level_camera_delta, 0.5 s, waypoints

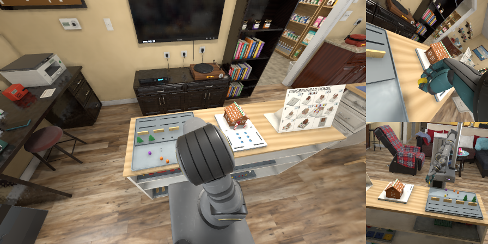R 138 596 426, 8 99 9, 70 -12 71, 9, tips 12 28 104, 20 51 105, 5 50 105. Base. Camera 1554, 0 76 65, 100 0 0

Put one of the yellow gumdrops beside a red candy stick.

R682519543507557492491t501512496i498493497m500495498 B500500500
